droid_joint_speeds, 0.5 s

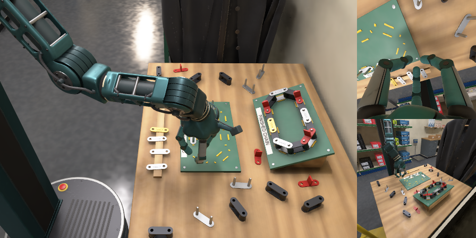R joints 16 29 69 32 -79 120, 567 -86 86, -3 -3 -100, -72 -69 5, 22, tips 0 -19 152, 17 10 152, -17 10 153. Torso joints 811. Base. Camera 561 -631 752, -6 71 -70, 100 8 1

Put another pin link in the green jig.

[0.33, 0.16, -0.32, 0.02, 0.27, 0.08, 0.85, 0.000, 0.000, 0.000, 0.000, 0.000, 0.000, 0.000, 0.000, 0.000, 0.000, 0.000, 0.000, 0.000]
